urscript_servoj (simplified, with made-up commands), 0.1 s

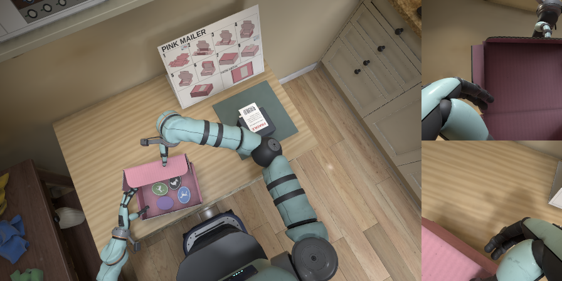R joints 77 27 -48 77 119 -117 121, 491 11 1081, -55 42 -72, 74 -14 -66, 37, tips 13 13 104, 18 63 106, 3 62 105. L joints 2 51 -28 117 -22 0 109, 421 160 960, 34 -81 -49, -85 -4 -52, 71, tips 14 2 104, 17 -82 106, 3 -81 105. Torso joints 312. Base. Camera 262 -54 1940, 24 -12 -96, -45 -89 0
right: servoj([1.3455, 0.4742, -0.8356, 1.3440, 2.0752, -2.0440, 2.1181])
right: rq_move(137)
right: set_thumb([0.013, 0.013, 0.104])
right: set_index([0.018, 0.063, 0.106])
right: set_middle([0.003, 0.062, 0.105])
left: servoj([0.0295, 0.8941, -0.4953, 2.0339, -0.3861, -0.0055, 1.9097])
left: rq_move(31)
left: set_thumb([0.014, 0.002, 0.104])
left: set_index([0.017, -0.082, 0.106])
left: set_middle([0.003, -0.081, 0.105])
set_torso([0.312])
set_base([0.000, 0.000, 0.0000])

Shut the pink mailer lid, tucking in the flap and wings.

right: servoj([1.3434, 0.4708, -0.8371, 1.3442, 2.0678, -2.0416, 2.1169])
right: rq_move(190)
right: set_thumb([0.012, 0.020, 0.104])
right: set_index([0.017, 0.063, 0.106])
left: servoj([0.0301, 0.8885, -0.4910, 2.0217, -0.3955, 0.0166, 1.9002])
left: rq_move(12)
left: set_thumb([0.009, 0.005, 0.103])
left: set_middle([0.004, -0.086, 0.105])
set_base([0.000, 0.000, 0.0003])
